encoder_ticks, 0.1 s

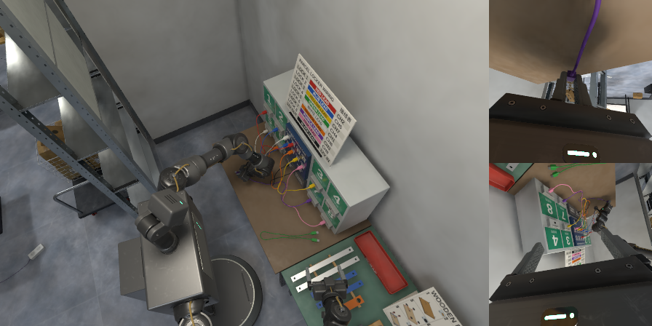R joints 79 56 -81 109 -40 16 70, 540 -171 400, 18 80 -57, -98 22 0, 110. L joints 65 36 -127 66 -75 -5 -95, 347 527 46, -45 45 -77, -70 -72 -1, 15. Torso joints 922. Base. Camera 308 -339 1643, 5 50 -86, 96 -26 -10
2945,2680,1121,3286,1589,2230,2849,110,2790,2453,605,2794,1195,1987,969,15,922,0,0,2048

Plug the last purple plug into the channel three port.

2945,2680,1121,3288,1588,2228,2850,110,2799,2516,681,2870,1173,2034,1114,0,922,0,0,2048
